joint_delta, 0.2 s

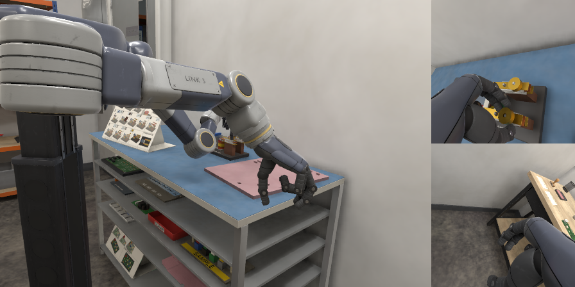R joints 65 98 -94 113 64 -60 58, 493 -241 175, 1 0 -100, 100 0 1, 49, tips 15 14 125, 24 79 126, 6 78 125, -10 40 66, -21 40 60. L joints 11 46 46 88 -46 -82 14, 416 584 112, 0 2 -100, -15 -99 -2, 26, tips 15 -26 124, 23 -67 125, 7 -66 125, -10 -40 66, -21 -39 59. Torso joints 618. Base. Camera 366 -797 428, -2 97 -25, 100 3 4

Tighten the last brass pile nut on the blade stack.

R500500500500500500500501t500500500m500499500r500500500l499500499 L542482509536667493270494t500498500i500504500m500503500l500500500 B500500500
